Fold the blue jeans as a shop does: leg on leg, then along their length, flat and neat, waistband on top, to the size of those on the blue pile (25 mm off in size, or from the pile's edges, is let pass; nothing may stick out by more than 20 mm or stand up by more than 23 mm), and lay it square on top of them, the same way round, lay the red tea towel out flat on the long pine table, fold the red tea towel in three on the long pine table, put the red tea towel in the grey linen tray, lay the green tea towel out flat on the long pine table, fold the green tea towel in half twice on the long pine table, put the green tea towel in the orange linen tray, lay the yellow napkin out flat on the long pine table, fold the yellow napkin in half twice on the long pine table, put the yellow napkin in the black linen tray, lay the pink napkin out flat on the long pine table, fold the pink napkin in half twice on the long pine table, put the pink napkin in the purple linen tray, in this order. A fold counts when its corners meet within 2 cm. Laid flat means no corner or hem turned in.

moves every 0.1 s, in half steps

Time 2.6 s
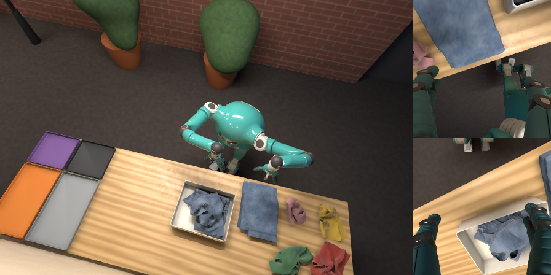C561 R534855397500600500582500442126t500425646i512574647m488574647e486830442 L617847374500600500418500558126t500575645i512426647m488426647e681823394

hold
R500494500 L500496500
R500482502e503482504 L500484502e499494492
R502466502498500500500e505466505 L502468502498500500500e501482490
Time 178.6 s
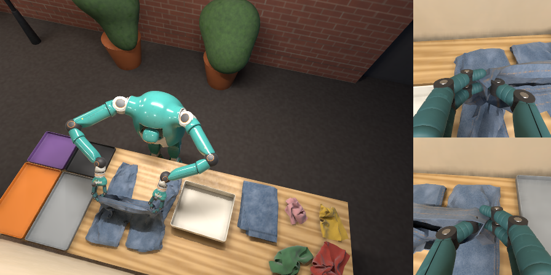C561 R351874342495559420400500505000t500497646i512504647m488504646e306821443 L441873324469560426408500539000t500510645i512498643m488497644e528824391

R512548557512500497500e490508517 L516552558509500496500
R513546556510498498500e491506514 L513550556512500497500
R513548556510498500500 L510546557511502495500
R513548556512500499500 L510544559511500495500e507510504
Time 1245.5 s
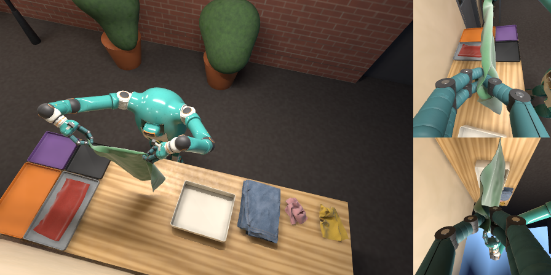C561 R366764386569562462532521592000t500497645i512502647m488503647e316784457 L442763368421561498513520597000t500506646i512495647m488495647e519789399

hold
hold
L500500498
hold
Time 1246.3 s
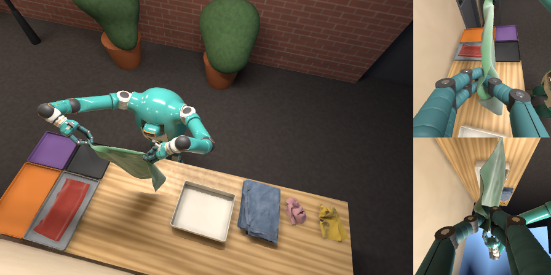C561 R366764386569562462532521593000t500497645i512502647m488503647e316784457 L442764367421561498513520597000t500506646i512495647m488495647e519789399

hold
hold
hold
hold
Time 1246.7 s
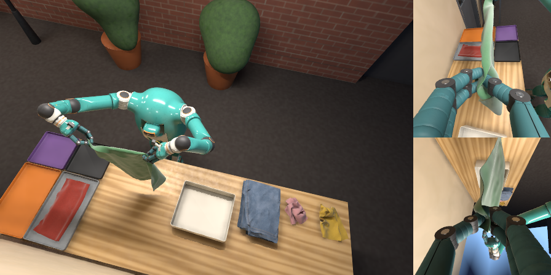C561 R366764386569562462532521593000t500497645i512502647m488503647e316784457 L442764367421561498513520597000t500506646i512495647m488495647e519789398

R498500499
R496500499 L504500499
R494500500 L506500498
R494500502 L508500498
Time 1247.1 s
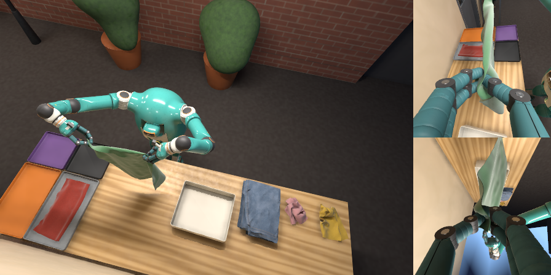C561 R366764386569562462532521593000t500497645i512502647m488503647e316784456 L443764367421561498513520597000t500506646i512495647m488495647e519789399

R492500502 L508500498
R492498502 L508500498
R492498502 L508500498
R502500499 L498500501
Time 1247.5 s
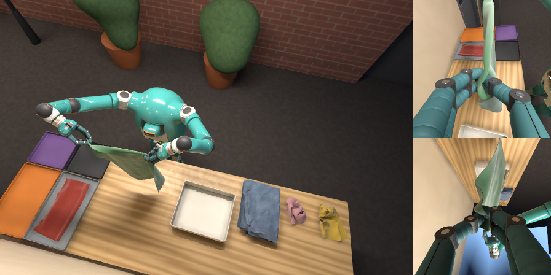C561 R365764386569562462532521593000t500497645i512502647m488503647e315784457 L444764367421561498513520597000t500506646i512495648m488495647e520789399

hold
hold
hold
hold
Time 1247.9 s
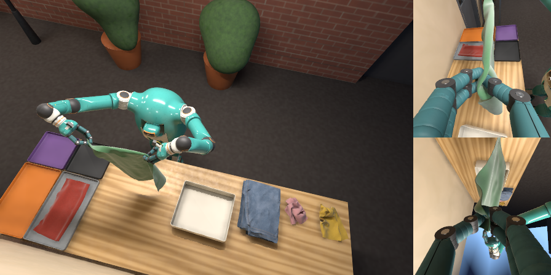C561 R365764386569562462532521593000t500497645i512502647m488503647e315784457 L443764367421561498513520597000t500506646i512495648m488495647e520789399

hold
hold
hold
hold
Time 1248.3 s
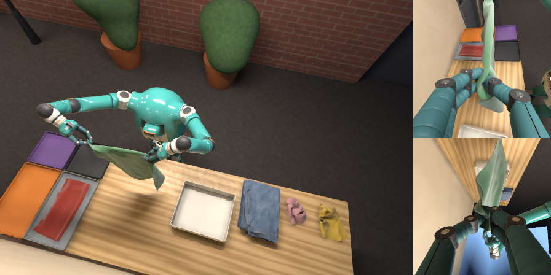C561 R365764386569562462532521593000t500497645i512502647m488503647e315784457 L443764367421561498513520597000t500506646i512495648m488495647e520789399

hold
hold
hold
hold
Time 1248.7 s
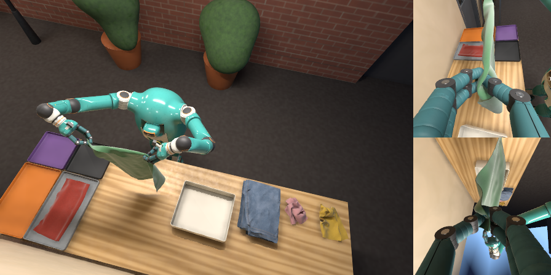C561 R365764386569562462532521593000t500497645i512502647m488503647e315784457 L443764367421561498513520597000t500506646i512495648m488495647e520789399

hold
hold
hold
hold
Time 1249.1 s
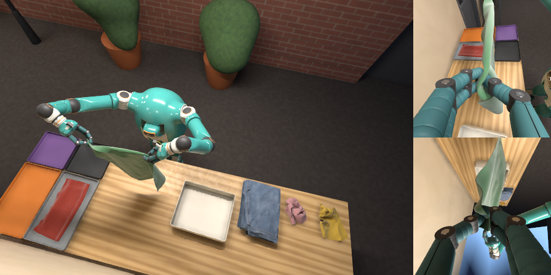C561 R365764386569562462532521593000t500497645i512502647m488503647e315784457 L443764367421561498513520597000t500506646i512495648m488495647e520789399

hold
hold
hold
R500500498 L500500500498498499500
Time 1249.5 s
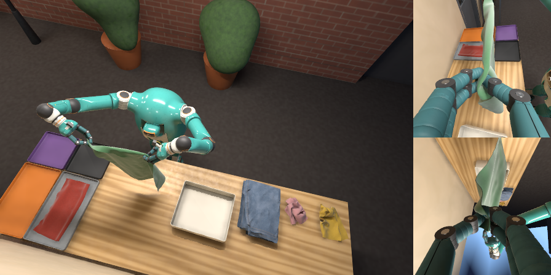C561 R365764386569562462532521593000t500497645i512502647m488503647e315784457 L443764367421561498513521597000t500506646i512495648m488495647e520789399

R499502496499502502500 L499500496495496495500
R498502494497502505500 L497502495490496494500
R496502493495504505500 L496502493488494493500m500520489
R497504490494506508500 L496502491485492489500
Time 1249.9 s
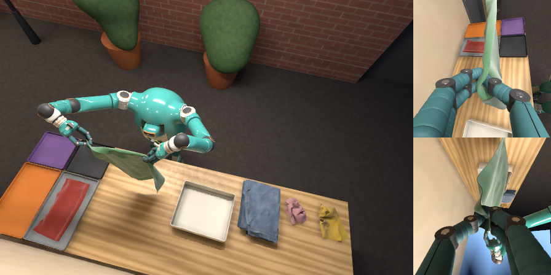C561 R365765384566563459533525591000t500497645i512502647m488503647e316784457 L443764365425565490510527596000t500506646i512495648m488495647e520788399

R497504488492506510500 L496502493482492486500
R499502488490506511500 L494504493482492486500
R500504485492506510500 L496504491482490486500
R500506485492506510500 L495504489482490488500
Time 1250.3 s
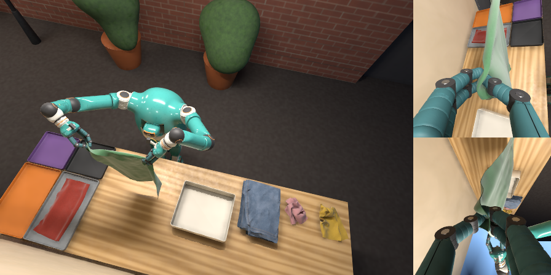C561 R365766381559565453535533588000t500497645i512502647m488503647e316783457 L442765363433570476508539592000t500506646i512495648m488495647e519785400

R500506485492506508500m500480488 L495504489481490489500
R499504488492506508500 L495504487480490487500
R497504488492506510500 L495502489482490486500
R497504488492506510500 L493504489482492486500
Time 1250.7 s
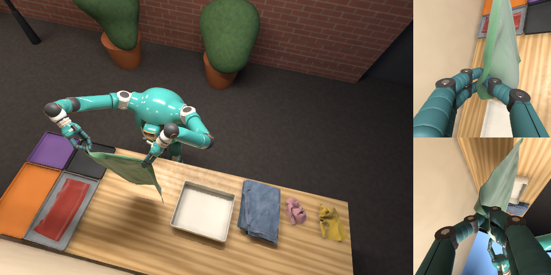C561 R364767378553566446536540584000t500497645i512501647m488503647e316783458 L441766360443572461505551586000t500506646i512495648m488495647e518783401

R498504486492506510500 L493506489482492486500
R498502486492506510500 L495506489482490486500
R501502487492506508500 L495504489480490487500
R501504487492506508500 L493504489480490487500
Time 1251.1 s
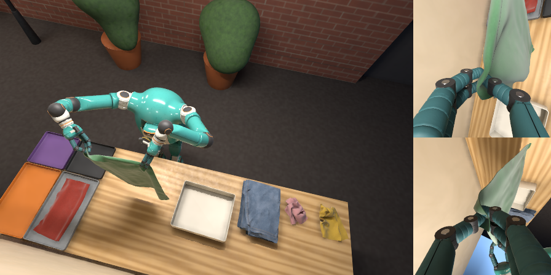C561 R364768375546566440536548580000t500497645i512501647m488503647e316782458 L440767357453571447506562578000t500506646i512495647m488495647e516781401

R499504488492506510500 L493506487482490486500
R499504488492504510500 L493506487482492488500
R501504487492504510500 L493506489482492488500
R501504487492506508500 L494504493482492488500
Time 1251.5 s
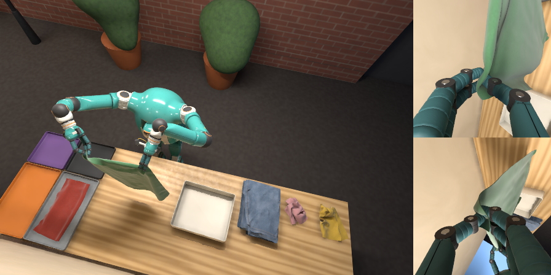C561 R364769372538565435535555576000t500497645i512501647m488503647e316782458 L438769355464567435507571570000t500506646i512495647m488495646e515779402

R500504492493506506500 L495502495485492489500
R499504496495504505500 L499502496490494492500
R499502496 L499502496495498495500
R501500498499500502500
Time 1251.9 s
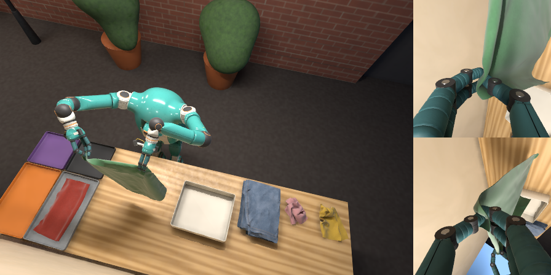C561 R364769371535564432535558573000t500497645i512501647m488503647e316782458 L438769354469564430509575565000t500506646i512495647m488495646e514779402

hold
R500500500
L500500500
hold
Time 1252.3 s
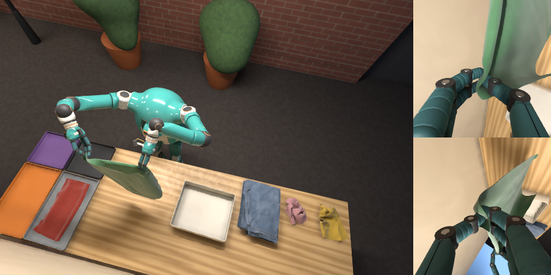C561 R364769371535564432535559573000t500497645i512501647m488503647e316782458 L438769354469564430509575565000t500506646i512495647m488495646e514779402

hold
hold
hold
hold
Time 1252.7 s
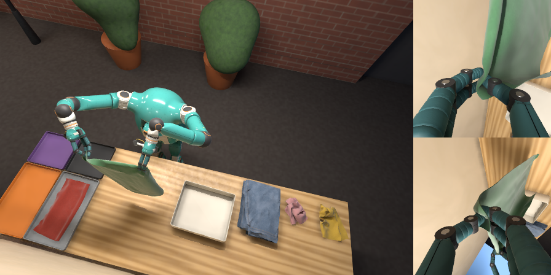C561 R364769371535564432535559573000t500497645i512501647m488503647e316782458 L438769353469564430509575565000t500506646i512495647m488495646e514779402

hold
hold
hold
hold
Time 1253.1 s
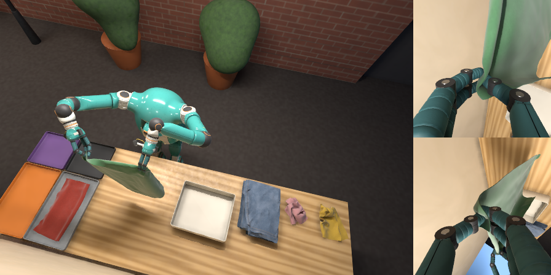C561 R364769371535564432535559573000t500497645i512501647m488503647e316782458 L438769353469564430509575565000t500506646i512495647m488495646e514779402

hold
hold
hold
hold
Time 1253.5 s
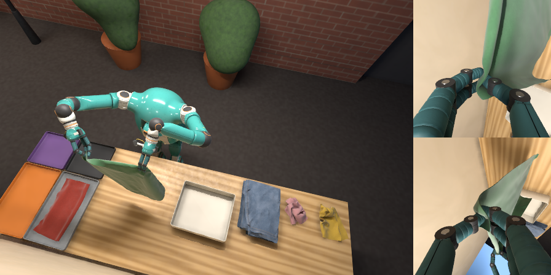C561 R364769371535564432535559573000t500497645i512501647m488503647e316782458 L438769353469564430509575565000t500506646i512495647m488495646e514779402

hold
hold
hold
hold
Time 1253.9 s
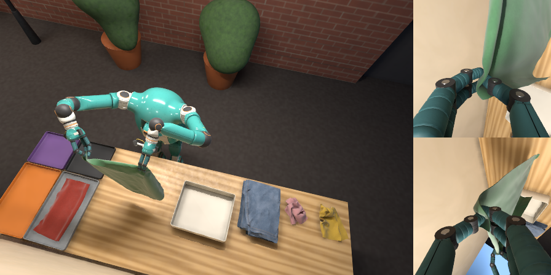C561 R364769371535564432535559573000t500497645i512501647m488503647e316782458 L438769354469564430509575565000t500506646i512495647m488495646e514779402

hold
hold
hold
hold
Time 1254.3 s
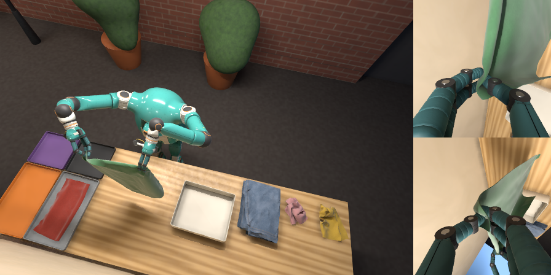C561 R364769371535564432535559573000t500497645i512501647m488503647e316782458 L438769354469564430509575565000t500506646i512495647m488495646e514779402

hold
hold
hold
hold
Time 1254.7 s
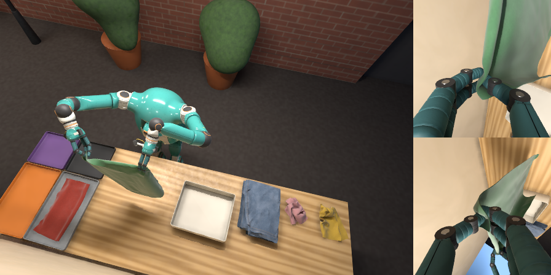C561 R364769371535564432535559573000t500497645i512501647m488503647e316782458 L438769354469564430509575565000t500506646i512495647m488495646e514779402

hold
hold
hold
hold
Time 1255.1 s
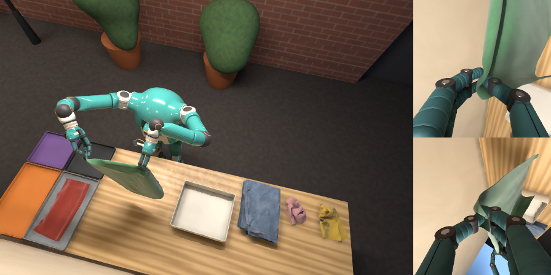C561 R364769371535564432535559573000t500497645i512501647m488503647e316782458 L438769354469564430509575565000t500506646i512495647m488495646e514779402

hold
hold
hold
hold
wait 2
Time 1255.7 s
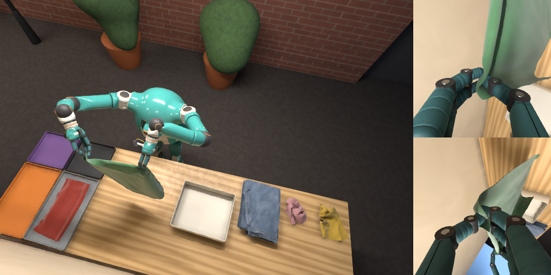C561 R364769371535564432535559573000t500497645i512501647m488503647e316782458 L438769354469564430509575565000t500506646i512495647m488495646e514779402

hold
hold
hold
hold
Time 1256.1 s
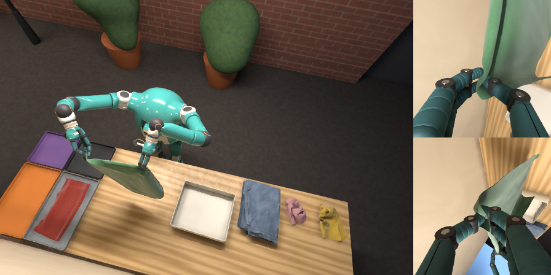C561 R364769371535564432535559573000t500497645i512501647m488503647e316782458 L438769354469564430509575565000t500506646i512495647m488495646e514779402

hold
hold
hold
hold
R500502498 L500508498
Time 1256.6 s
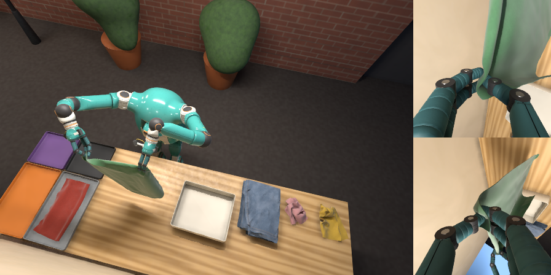C561 R364769371535564432535559573000t500497645i512501647m488503647e316782458 L438769354469564430509575565000t500506646i512495647m488495646e514779402

R497506497501500498500 L499518496502500501500
R498510492 L499532494507502504500
R499512490501498498500 L498540492510504508500
R499512490501498498500 L498544492510506508500
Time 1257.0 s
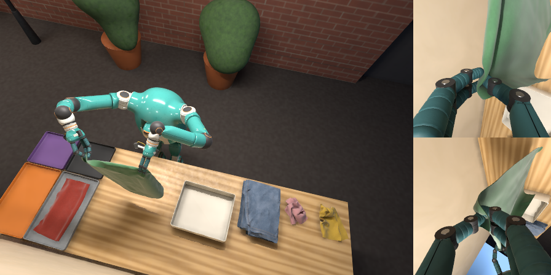C561 R363771369536564433535557574000t500497645i512501647m488503647e315783457 L437775352467566433508573568000t500506646i512495647m488495646e516782400

R500512492501498498500 L496542493508506506500
R498512492501498498500 L496542493508504506500
R498512492501498498500 L498544492510504506500
R498512490501498496500 L499546490510504506500
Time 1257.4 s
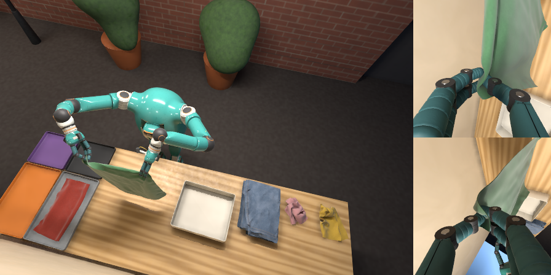C561 R363774368538565434535556575000t500497645i512501647m488503647e315785457 L437785351461569439507568573000t500506646i512495647m488495646e519788399

R497512490 L499544488510504508500
R498510492501500498500 L500534492508504506500
R499504494 L501522496505504503500
R499502498 L499510498502502501500
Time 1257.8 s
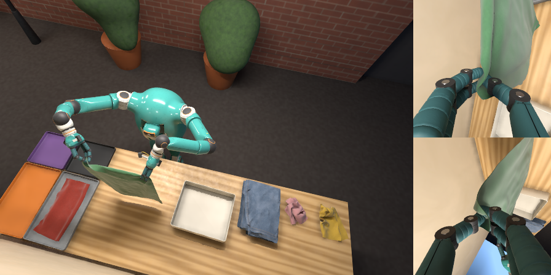C561 R363776366540564435536554576000t500497645i512501647m488503647e315786456 L436792349456571444506564576000t500506646i512495647m488495646e522793398

L500504500
hold
hold
hold
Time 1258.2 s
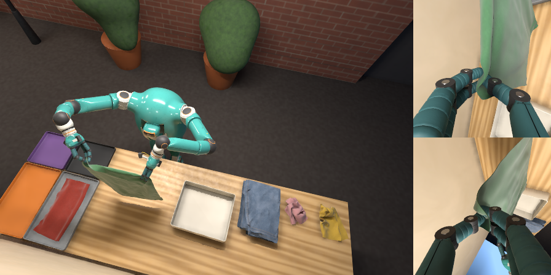C561 R363776366540564435536554576000t500497645i512501647m488503647e315786456 L436793349456571444506564577000t500506646i512495647m488495646e522794398

hold
hold
hold
hold
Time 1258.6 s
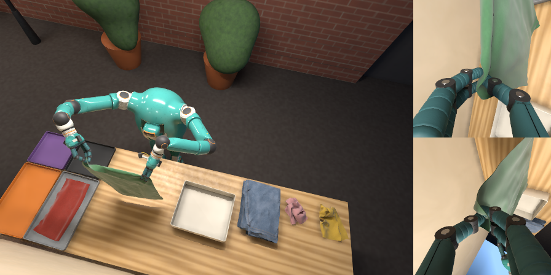C561 R363776366540564435536554576000t500497645i512501647m488503647e315786456 L436793349456571444506564577000t500506646i512495647m488495646e522794398

hold
hold
hold
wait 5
R498498492 L498500492498500500500
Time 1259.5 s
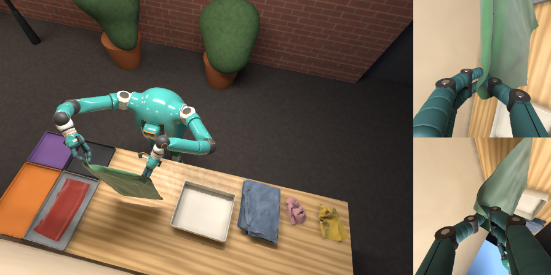C561 R363776366540564435536554576000t500497645i512501647m488503647e315786456 L436793349456571444506564577000t500506646i512495647m488495646e522794398

R494496483496500501500 L494500483494498501500
R491500471492502502500 L488502470492498500500
R484502463488506503500 L483502459490498501500
R482506453487506505500 L481500449486498502500
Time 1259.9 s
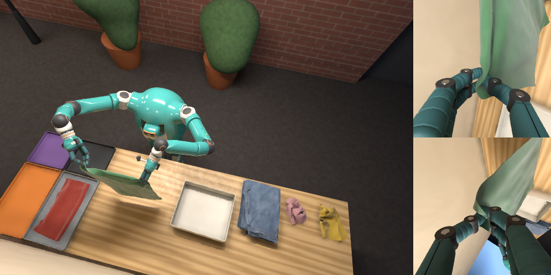C561 R361776360538561431537559572000t500497645i512501647m488503647e316787454 L434793343457567440505568573000t500506646i512495647m488495646e519794397

R480508445485506506500 L481500443484496502500
R479508443483506506500 L481504441484496502500
R481504443483506504500 L481504441484496502500
R483502442483506504500 L481506441482496503500
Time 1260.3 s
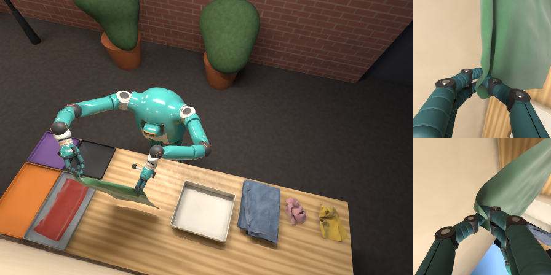C561 R357777348533554423537568564000t500497645i512501647m488504647e318789450 L430794330458560432502576565000t500506646i512495647m488495646e514796394

R483504440483508505500 L481506441482496503500
R485506440483508506500 L481508441482496503500
R485506442483506506500 L483508442484496502500
R483510442484504502500 L485508444486498504500
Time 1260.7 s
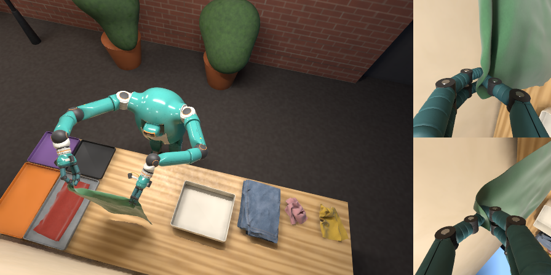C561 R353778334527546415537576553000t500497645i512501647m488504647e321792445 L426795317459550424500583555000t500506646i512495647m488495646e509799392

R483514440487502497500 L486510444487500505500
R483516440487502497500 L489514441487500505500
R484516440487502497500 L488514439489500505500
R485518442489500497500 L491516440489500507500
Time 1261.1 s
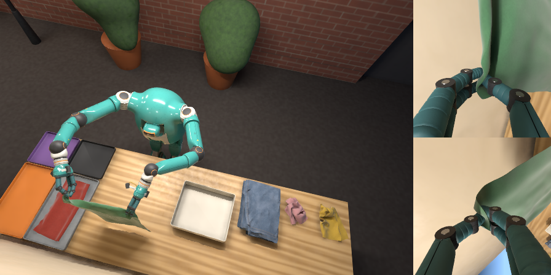C561 R350781321527537411539580545000t500497645i512501647m488504647e326796438 L423797304457542420497588548000t500506646i512495647m488495646e504803390

R485520442489500497500 L490520445489500507500
R486518448489502497500 L491520449489500505500
R489516455489502497500 L491516457491500504500
R490512470 L492512469493498504500
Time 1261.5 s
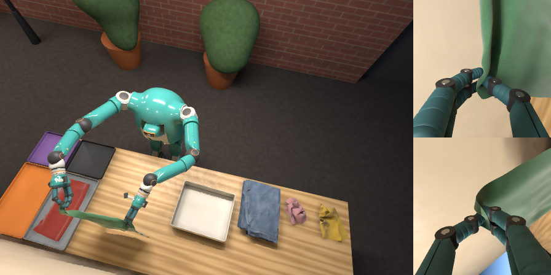C561 R347785310528530409541583539000t500497645i512502647m488504647e334799431 L421801293455534417493591542000t500506646i512495647m488495646e498807388

R491508480496500499500 L495510481
L500506492498500500500
R499500498 L499502498
R500500500
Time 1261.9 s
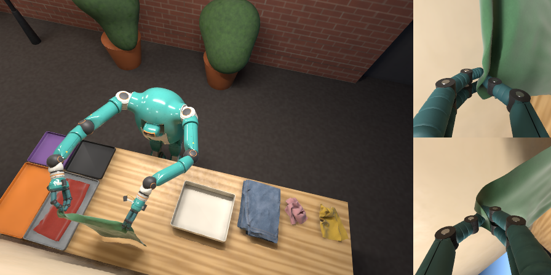C561 R346786307528528408541583538000t500497645i512502647m488504647e337800429 L420802290455532417492591540000t500506646i512495647m488495646e497808388

hold
hold
hold
hold
